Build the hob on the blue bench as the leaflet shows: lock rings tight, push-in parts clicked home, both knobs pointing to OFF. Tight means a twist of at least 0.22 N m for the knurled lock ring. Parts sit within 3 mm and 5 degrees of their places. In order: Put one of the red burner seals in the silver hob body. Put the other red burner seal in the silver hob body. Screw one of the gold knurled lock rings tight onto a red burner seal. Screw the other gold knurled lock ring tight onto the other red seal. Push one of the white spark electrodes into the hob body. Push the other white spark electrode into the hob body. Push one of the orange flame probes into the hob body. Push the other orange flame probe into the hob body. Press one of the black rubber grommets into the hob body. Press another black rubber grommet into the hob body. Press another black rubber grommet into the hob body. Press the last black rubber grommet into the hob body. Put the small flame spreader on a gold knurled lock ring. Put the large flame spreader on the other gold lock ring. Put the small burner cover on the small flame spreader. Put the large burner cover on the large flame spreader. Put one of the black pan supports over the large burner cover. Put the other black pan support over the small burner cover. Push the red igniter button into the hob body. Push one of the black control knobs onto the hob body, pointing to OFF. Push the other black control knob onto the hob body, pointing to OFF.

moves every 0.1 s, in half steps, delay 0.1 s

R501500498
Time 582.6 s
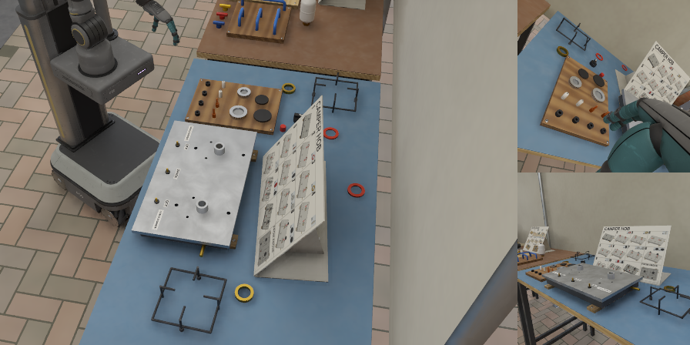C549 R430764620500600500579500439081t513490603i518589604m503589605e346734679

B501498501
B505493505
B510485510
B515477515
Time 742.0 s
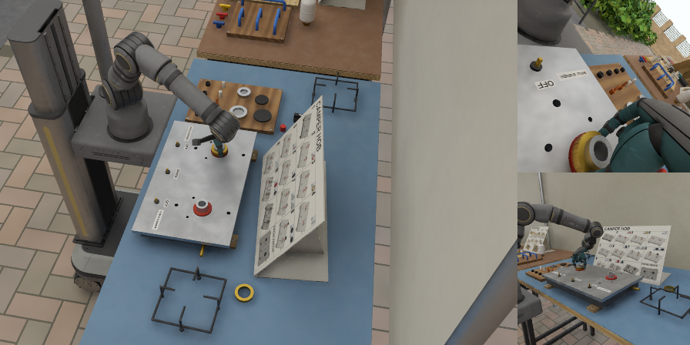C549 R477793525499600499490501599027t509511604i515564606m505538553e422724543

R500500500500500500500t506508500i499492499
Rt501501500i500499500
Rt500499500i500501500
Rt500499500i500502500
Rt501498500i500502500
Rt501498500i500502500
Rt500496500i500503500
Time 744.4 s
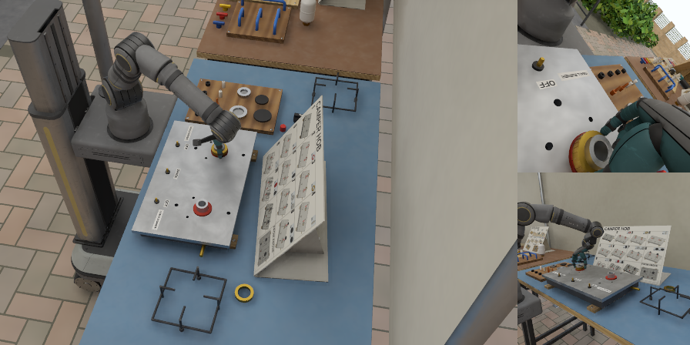C549 R477793524500600499488501599034t512507604i513571606m505536562e423724543

hold
hold
R503500500
hold
hold
R500500500
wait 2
Rt501504500i500497500
Rt501505500
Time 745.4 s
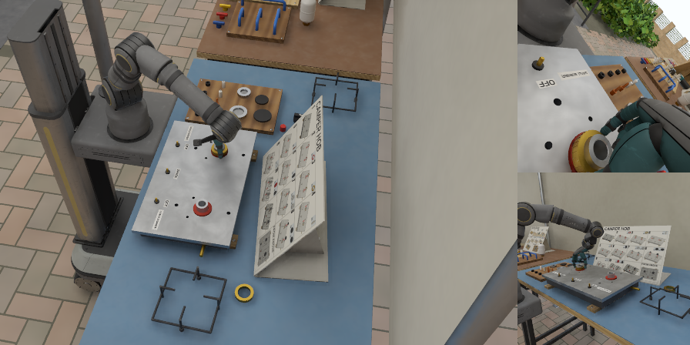C549 R477793524500600499488501599033t512508604i513570606m505536562e423724543

Ri500497500
Rt500499500i500496500
Rt500499500i500495500
Rt500501500i500499500
Rt500507500i500495499m500500499
Rt501512499i501491498m500500497
Rt501513498i501488498
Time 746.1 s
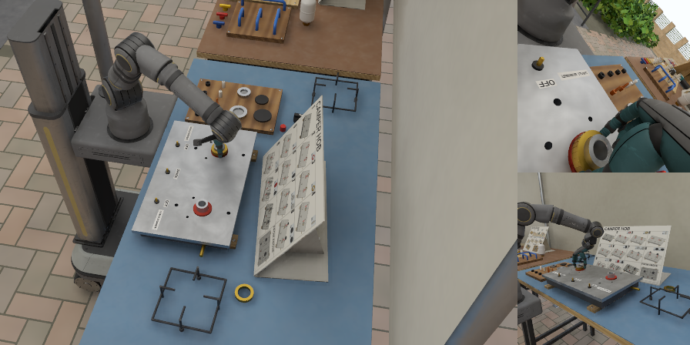C549 R477793524500600499488501599028t513511605i513566605m505536561e423724543

Rm500500497
Rt501514498i501487498m500500497
hold
Rm500500497
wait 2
Rm500500498
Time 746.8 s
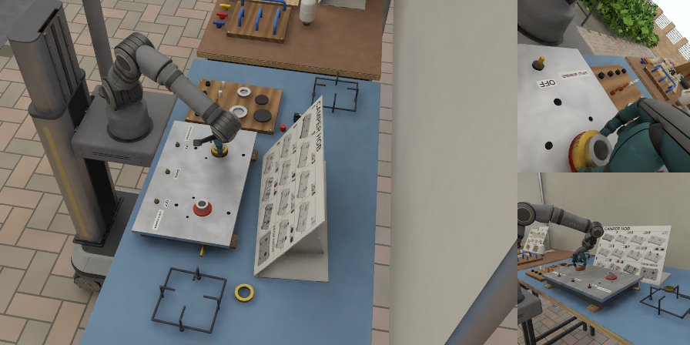C549 R477793524499600499488501599025t513513604i513566605m505536554e423724543

hold
hold
Rm500501499
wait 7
R500500500500504500500
R500500500500510500500
R500498500500516500500
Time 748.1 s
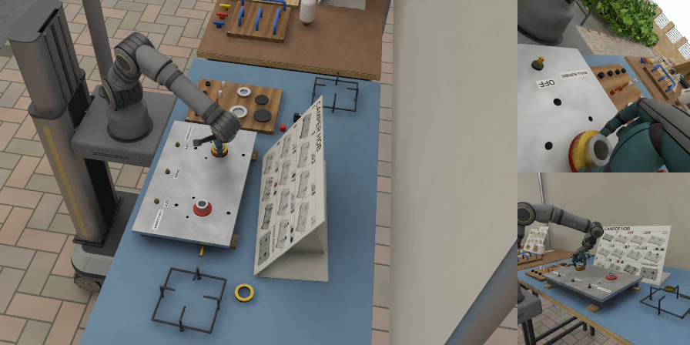C549 R477793524500600499490501600026t513513604i513566605m505537553e422724543

R501498498500520500500
R501500498500520500500
R500500500500522500500
R500500500500522500500
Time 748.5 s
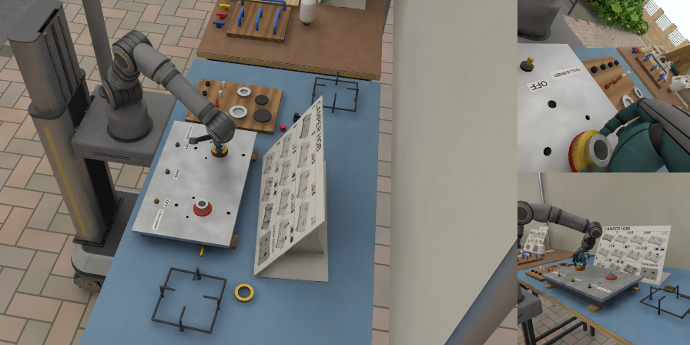C549 R477793524499600499502501600025t511513604i514565605m505537553e421723544

R501498498500522500500t504513498
R501498498500520500500
R501500498500518500500t506512498i500488498
R500500500500516500500
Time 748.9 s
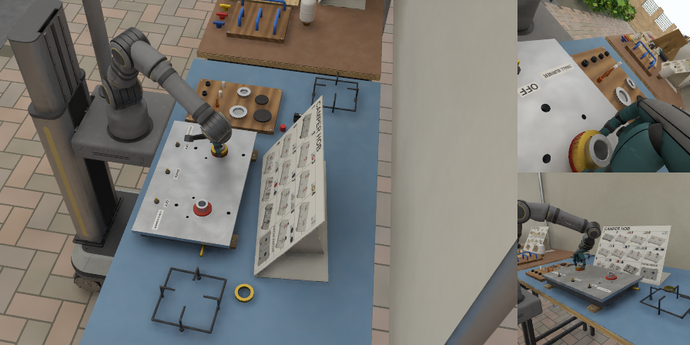C549 R477793524499600499515501599025t510514604i514565605m505537553e419722546

R500500500500512500500
R500498500500508500500t507512499
R500498500500508500500
R501500498500508500500
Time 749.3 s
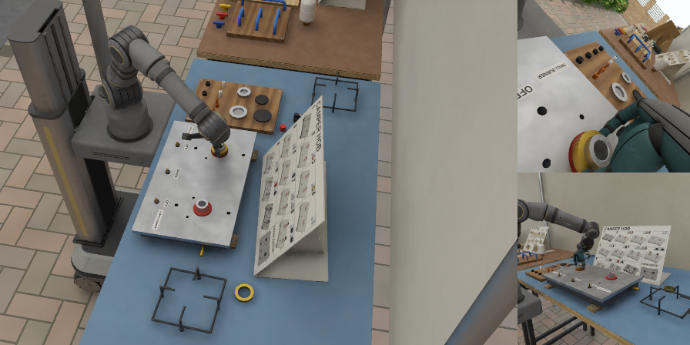C549 R477793524499600499521501598025t510514604i514565605m505537553e418721547

R501500498500508500500
R501500498500508500500t508512498i499488498
R500500500500508500500
R500500500500508500500
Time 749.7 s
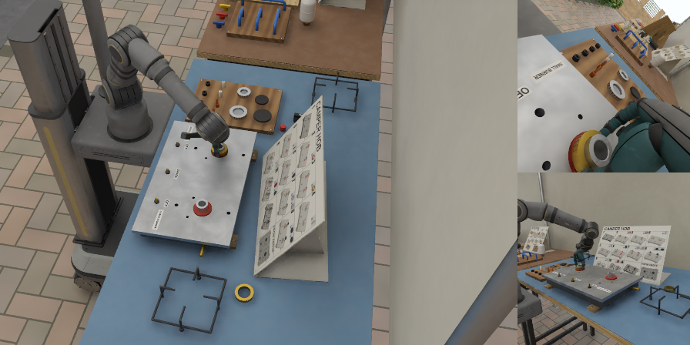C549 R477793524499600499525501597025t511514604i513565605m505537553e418721547

R500500500500508500500
R501500498500510500500
R501500498500510500500
R501500498500508500500t509513498i500489498
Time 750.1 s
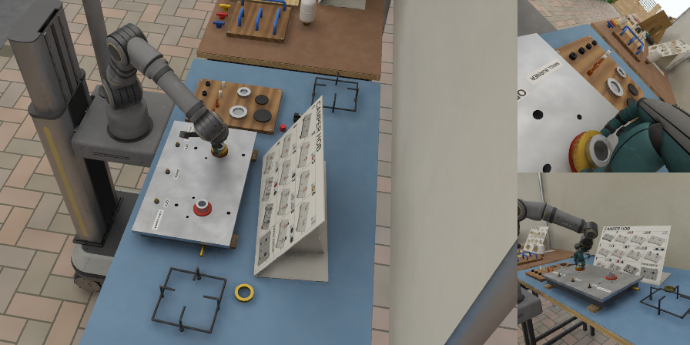C549 R477793524499600499530501595025t511514604i513565605m505537553e417720548

R500500500500498500500
hold
hold
hold
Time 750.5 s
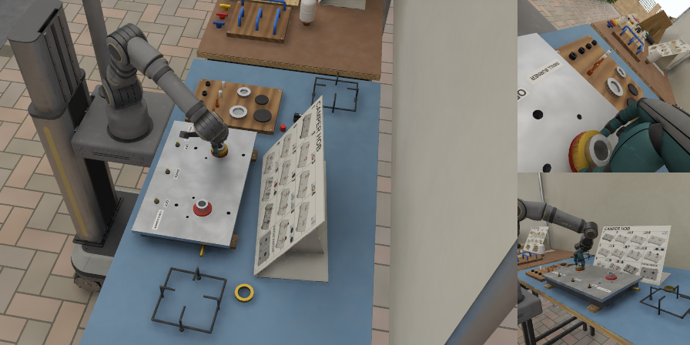C549 R477793524499600499528501596027t511512604i513566605m505537553e417720548

hold
Rt505508499i500493499
Rt501501500i500499500
Rt500499500i500501500
Rt500499500i500501500
Rt501498500i500502500
Rt501498500i500502500
Rt501496500i500504500
Ri500503500
Rm500499504
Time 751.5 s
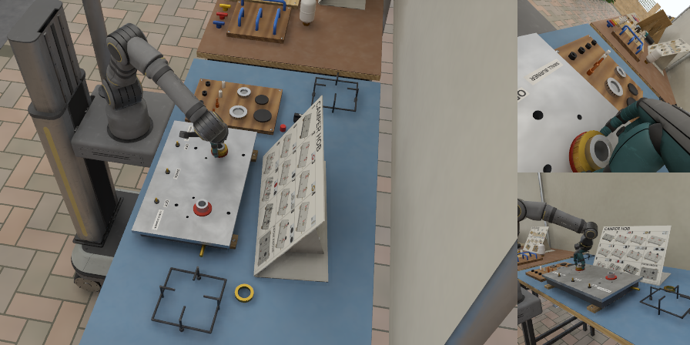C549 R477793524499600499528501596033t512508604i513570605m505537553e417720548

Rm500500505
Rm500500505
Rm500500505
Rt501500500m500500504
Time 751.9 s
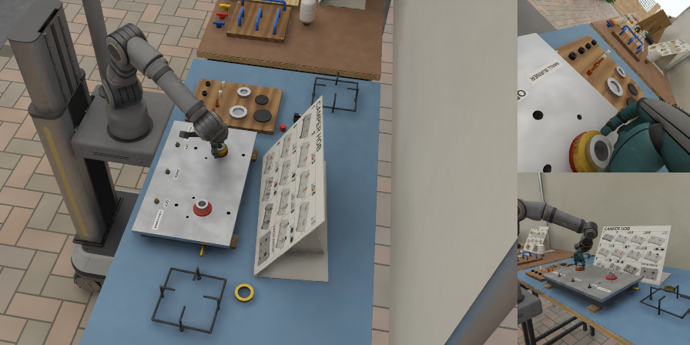C549 R477793524499600499528501596034t512507604i513570605m505537559e417720548

Rm500500503
hold
Rm500500501
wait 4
Ri500501500
Rt500497501i501505501m500500507
Rt500491501i503508501m499506524
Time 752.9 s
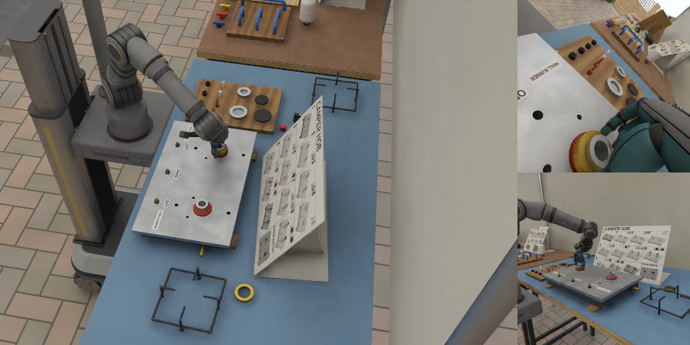C549 R477793524499600499528501596035t513507604i513572605m505536564e417720548

Rt500486500i505514500m499529539
Rt500486498i505514498m500548534
Ri504509498m501548520
Rm501539512
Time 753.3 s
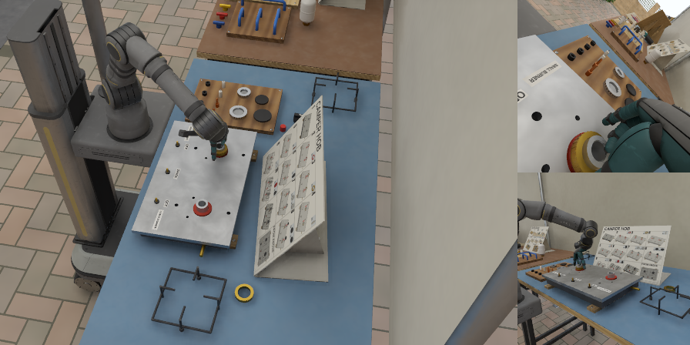C549 R476791524500600500529500596067t513491604i519586605m504556598e417720548

Rm501538508
Ri501504499m501541505
Rt500507501i501500500m501520509
Rt500510501i501497500m501504507
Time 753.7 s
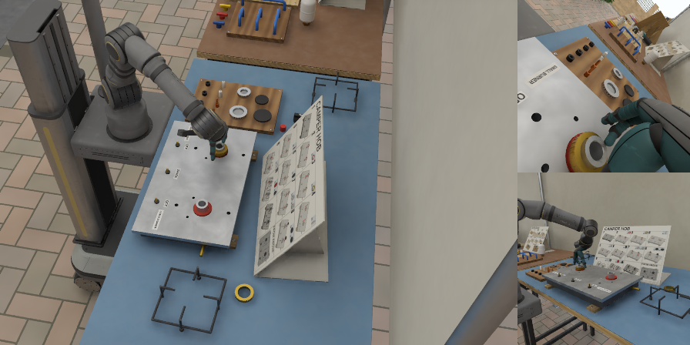C549 R477792524500600500529500596080t513491603i520586605m505581606e417720548

Ri500496500m500498499
Rt500507500i500499499m500501498
R501498498t500506500m500501498
Rt500506500i500503498m500495499
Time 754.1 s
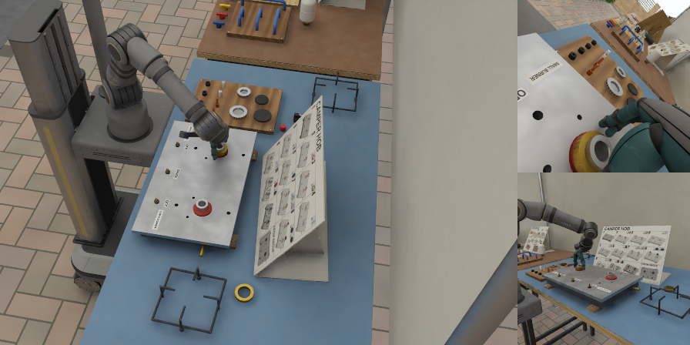C549 R477793525499600499528501596063t513502604i520580607m506576605e417720548

Rt500506500i500508498m500495500
Rt500506500m500495500
Rt500505500m500495500
Rt500505500m500495500
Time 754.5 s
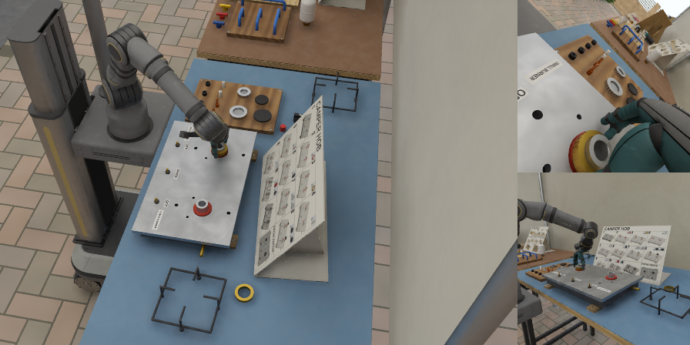C549 R477793524499600499528501596056t513509604i520587605m506569605e417720548

Rt500505500m500495500
Rt500499500m500495500
Rt500499500m500500501
Rt500510499i500495501m500496499
Rt501521497i500489503m500491498
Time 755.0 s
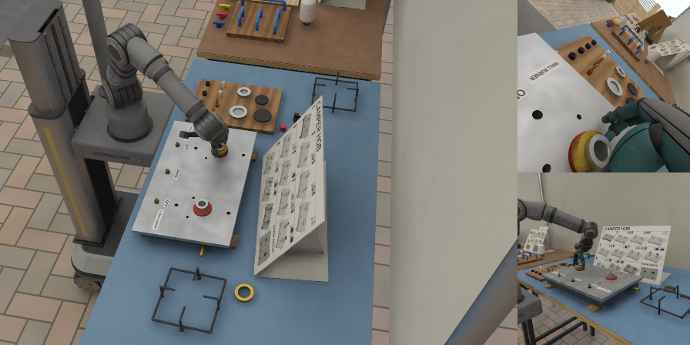C549 R477793524499600499528501596053t513510604i520586605m506566606e417720548

Rt502528494i500486503m499487496
Rt502525494
Rt502525494i499492501m499485496
hold
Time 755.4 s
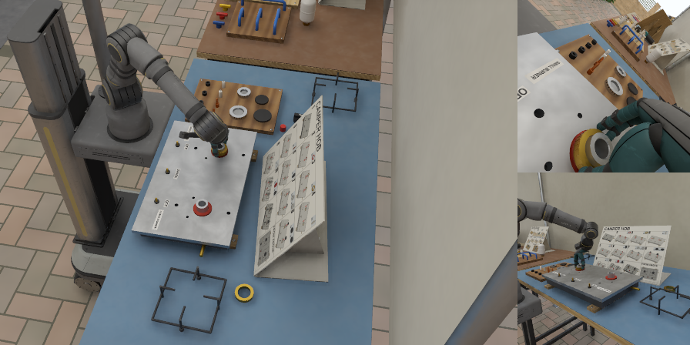C549 R477793524499600499528501596042t512514604i519572608m505566605e417720548

hold
hold
R502500504500504500500m500484495
R502500504500512500500
R502500504500524500500
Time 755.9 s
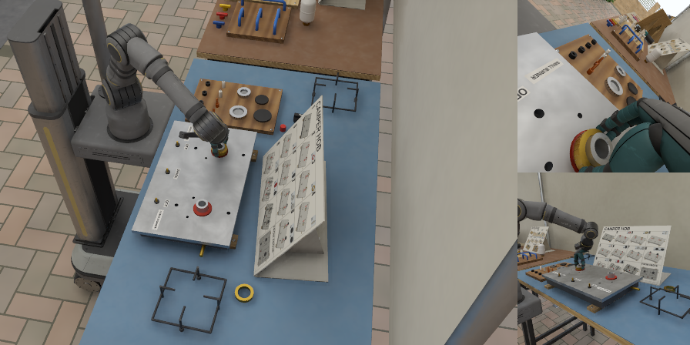C549 R477793524499600499531501595041t512514604i519570608m505566605e417720548

R502500504500534500500
R502502504500542500500
R503500503500546500500
R503500503500546500500t507524494
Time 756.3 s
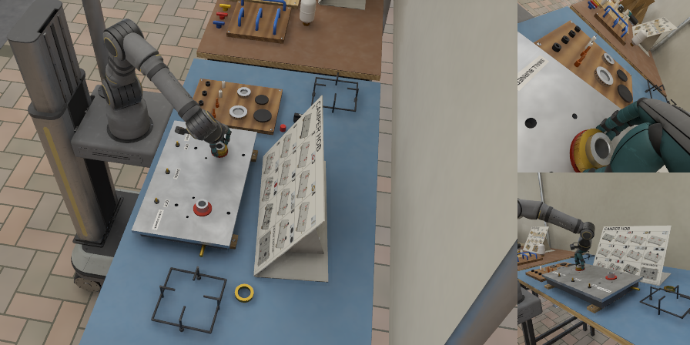C549 R477793524499600499555501584041t507515604i519570608m506566605e414718552

R503500503500546500500
R500500503500542500500t511524494
R499500504502532501500t511524494i500499500
R498500506502522501500t512524494m500486496
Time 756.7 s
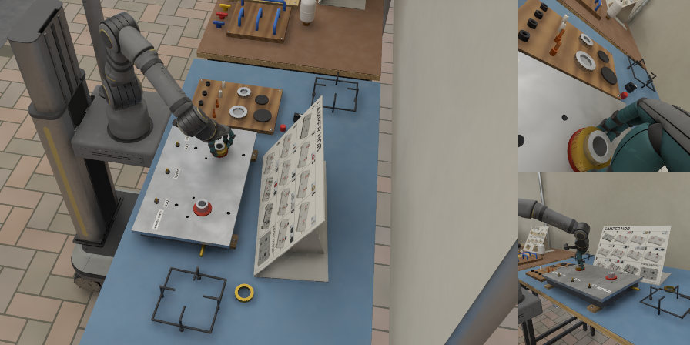C549 R477793523499600499571501570039t505516603i519570608m505564605e411716556

R498502506500518500500t514523494
R496502507500516500500
R496502507500516500500t515524494
R499502507502516501500
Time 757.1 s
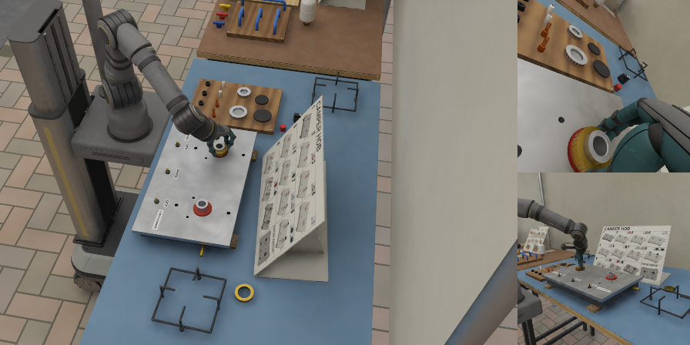C549 R477793523499600499578501563039t507516604i519570608m505565605e410716558

R499500507502516501500t515524494m499485496
R499500507502518501500
R499502507500518500500
R499502507500518500500t516524493i499499499
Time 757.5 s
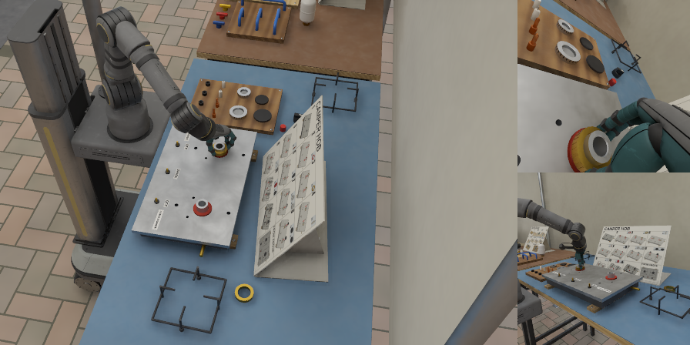C549 R477793523499600500583501555039t507516604i519570608m506565605e409715561

R501500506500516500500
R502500501500498500500
Rt517525493i499500500
hold
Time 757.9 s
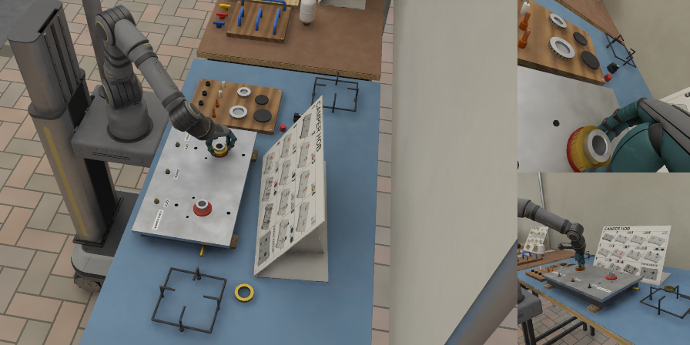C549 R477793522500600499584501554037t511517604i518570607m504563605e409715560

hold
Rt512522493i499498500
R500498503500500500500
hold
Ri500498500
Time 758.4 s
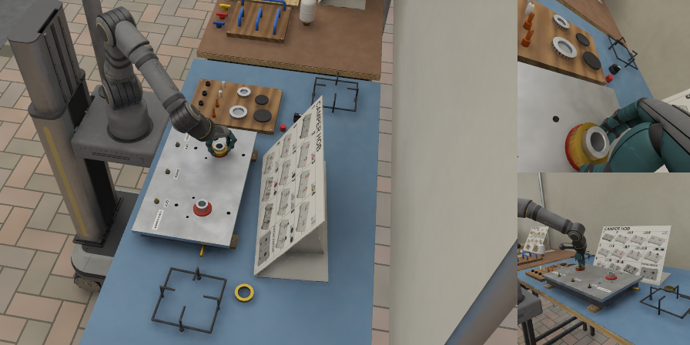C549 R477793522500600499584501555036t514518604i517570608m504562605e409715560

Rt509521494m500488496
hold
Rt505513497i500498500m500493498
Rt501502500i500499500m500499500
Rt500499500i500501500m500501500
Rt501499500i500502501m500502500
Rt502499500i500503501m500502500
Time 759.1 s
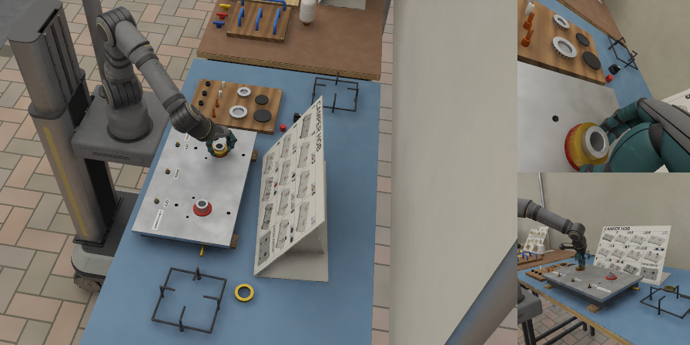C549 R477793522500600499584501554039t512516604i517571608m504563605e409715560

R500500503t502499500i500503500m500502500
Rt502490500i501507499m501511500
Rt501484500i501511498m502515500
Ri502513497m502512500
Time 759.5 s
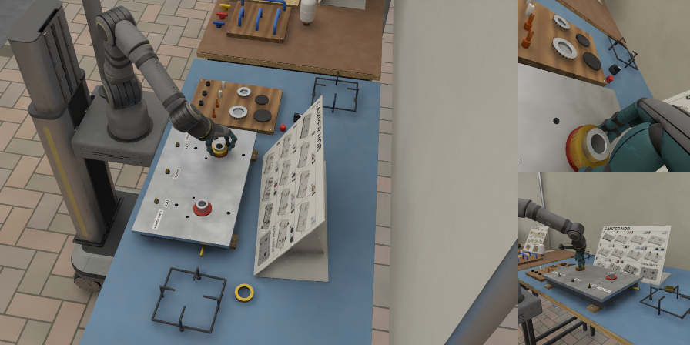C549 R477793523500600499584501554057t514507604i518578607m504574606e409715560

Rt499494500i502509498m501504500
Ri501506498
Ri501502499
hold
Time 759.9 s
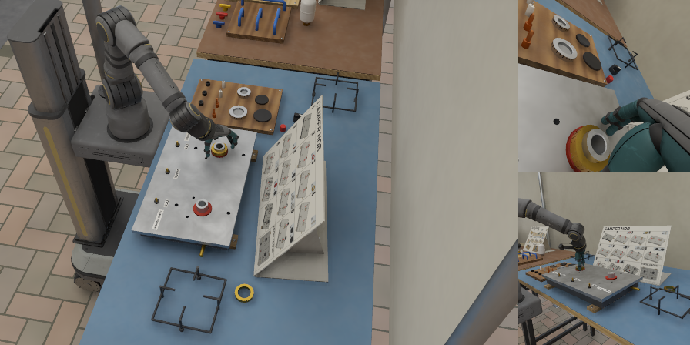C549 R477793523500600499584501554070t513500604i520587605m505578606e409715560

Rt500501500i500498501
Ri500497501
Ri500495500
Ri500495500
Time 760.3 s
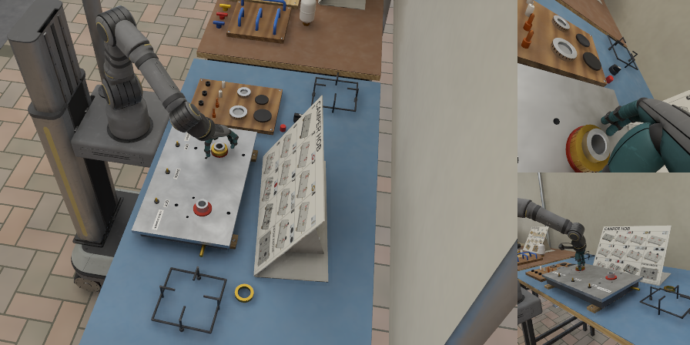C549 R477793523500600499584501554067t513501604i520583606m505578606e409715560

Ri500496500
R500500500i500497500
R499500504502496501500i500497500
R499500507502492501500
R501500508502484501500
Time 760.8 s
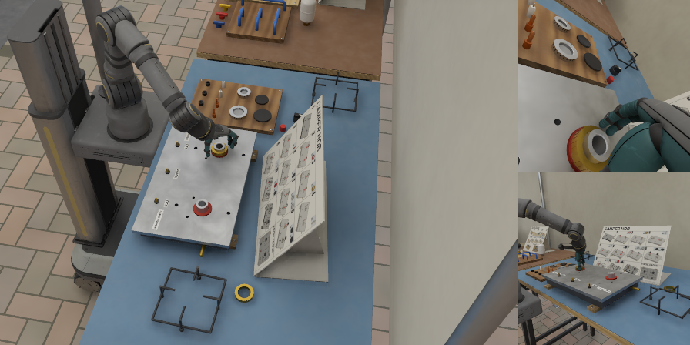C549 R477793524499600499582501557064t513501604i520578606m505578606e409715560

R502498507502478501500
R501498506502474501500
R499498507500474500500
R498500506500474500500
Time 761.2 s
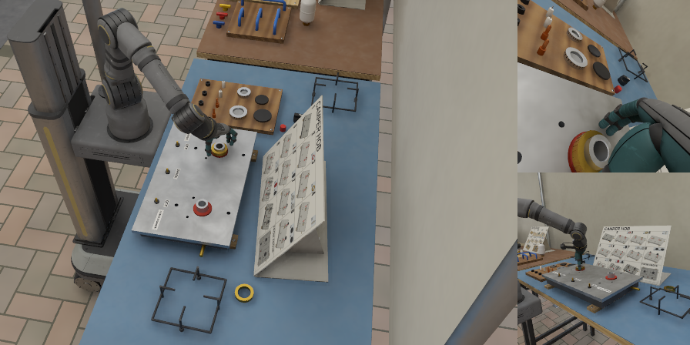C549 R477793525499600500574501568064t513501604i520578606m505578606e411716558

R499500504500476500500
R499500502502482501500
R500500500502490501500
R500500500
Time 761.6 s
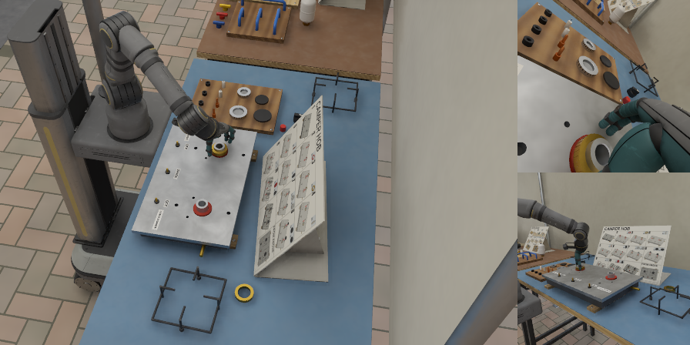C549 R476793525499600500565501576064t513501604i520578606m505578606e412717556

R502500501500498500500
hold
hold
hold
R501500496
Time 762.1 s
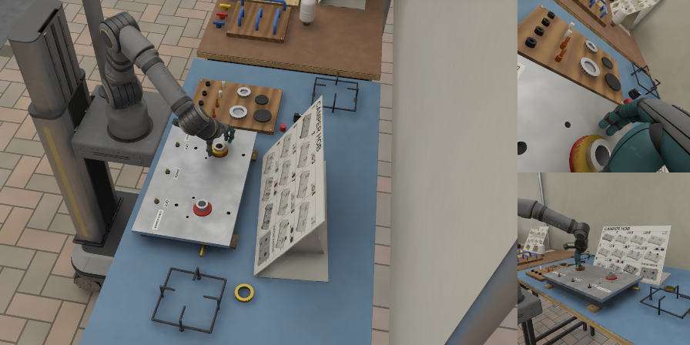C549 R476793526499600500564501577064t513501604i520578606m505578606e412717556

R502500491
R502500491
R502500494
hold
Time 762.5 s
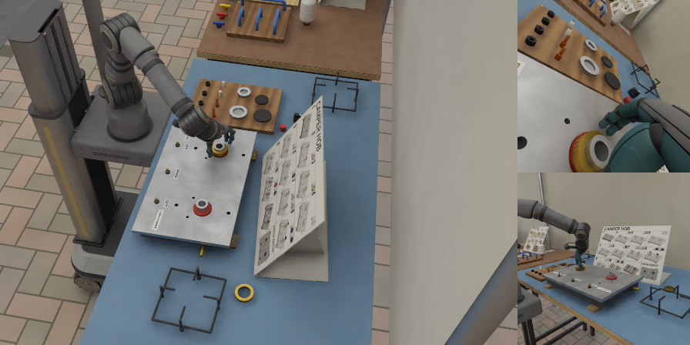C549 R477793524499600500564501577064t513501604i520578606m505578606e413717555

R501500498
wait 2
Rt500506500i500496500m500495500
hold
Ri500496500m500495500
Rt500505500i500496500m500495500
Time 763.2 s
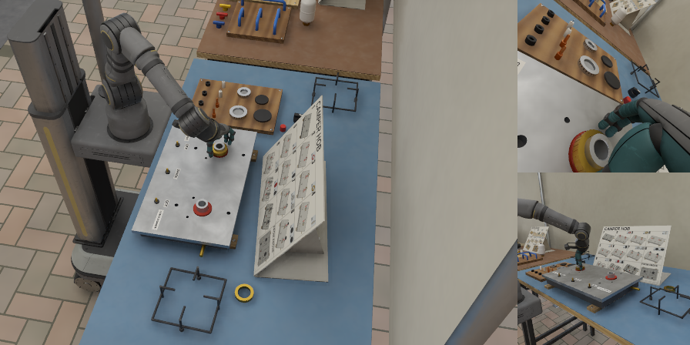C549 R477793524499600500564501577056t513506604i520574606m505574606e413717555

Rt500505500i500496500m500495500
Rt500505500i500496500m500495500
Rt499505500i500496500m500495500
Ri500495500m500495500
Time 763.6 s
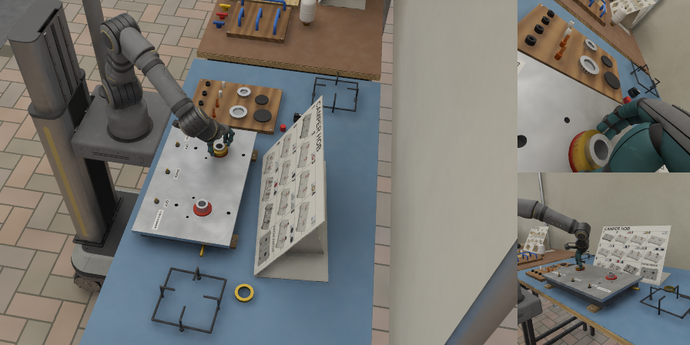C549 R477793524499600500564501577045t513511604i520569606m505567606e413717555

Rt500499500i500495500m500494500
Ri500495500m500500499
Rt500505500i500498500m500497499
Rt501517498i500494499m500493498
Rt502527495i499490498m500488497
Rt502528493i499487497m500486496
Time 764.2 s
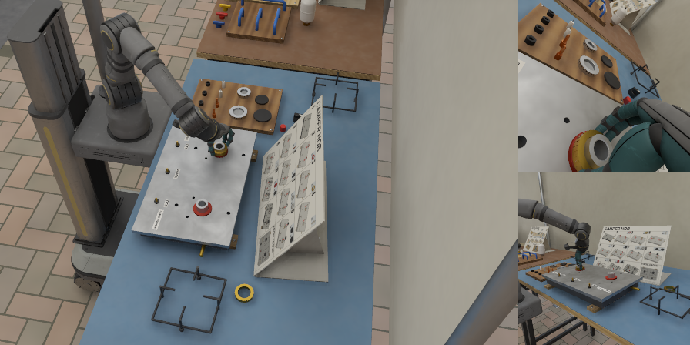C549 R477793524499600500564501577040t513513605i520565605m505565605e413717555

Rt502528492i499486497m500485495
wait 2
Rm499485496
R500498500500506500500
R500498500500516500500
R500498500500526500500t502525494i498488498m500487497
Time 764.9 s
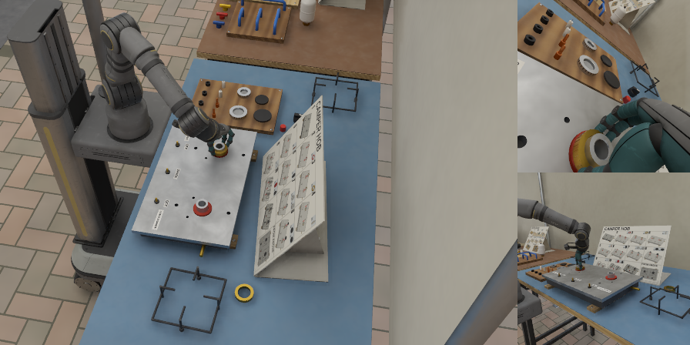C549 R477793524499600500567501574039t512513604i521565605m505565605e412717555

R501500498500530500500t503527493i498487497m500486496
R501500498500532500500t505528493i497486498m500485496
R501500498500532500500
R501498498500530500500t508528493
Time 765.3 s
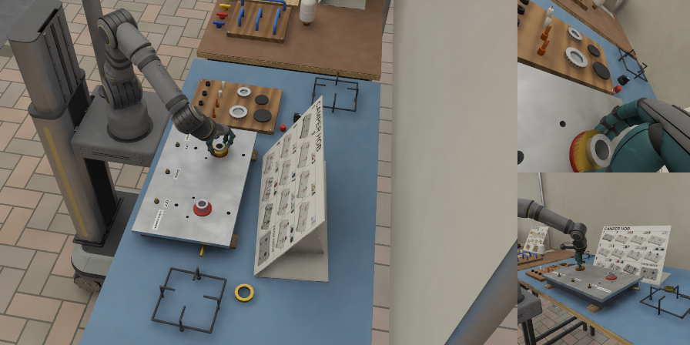C549 R477793524499600501580500560038t508513604i521564605m506565605e410715559

R501500498500522500500
R501500498500498500500t512528493i498487497
hold
Rt514528493i497487497
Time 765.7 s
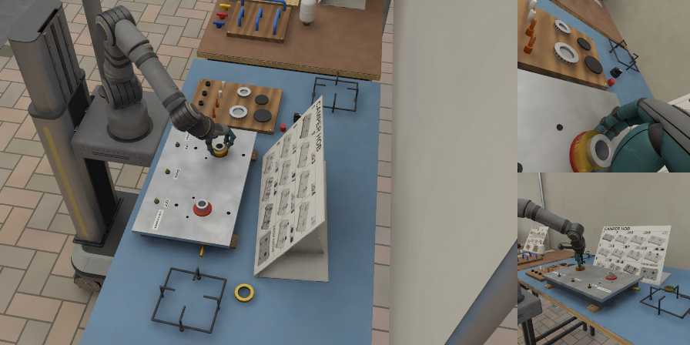C549 R477793524499600501582500558038t508513604i521564605m506564606e409715560

hold
hold
R500500500500496500500t510523495i498489498m499488497
R500500500500492500500t504509499i499496499m500495499
R500500500500492500500t500499500i500501500m500501500
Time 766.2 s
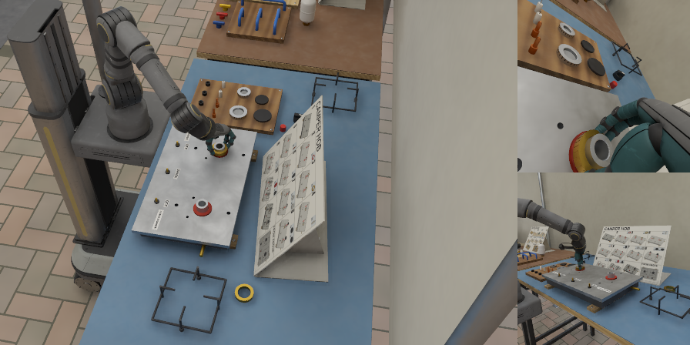C549 R477793524499600501580500560039t508513604i520564606m505564606e410716559

Ri500501500
Rt500499500i500502500m500502500
Rt500498500i500502500m500502500
Rt501495500i500505500m500505500
Rt503491500i500509500m500509500
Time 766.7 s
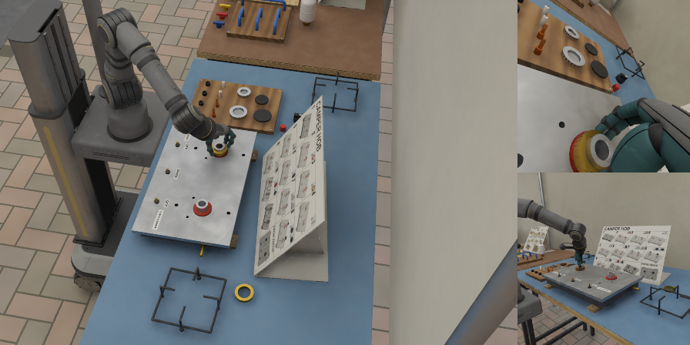C549 R477793524499600501579500562046t508509604i521568606m505568606e410716559

R500496500t504491500i500510500m500510500
R500486500m500506499
R501470498
R504450495500504500500t501499500i499501500
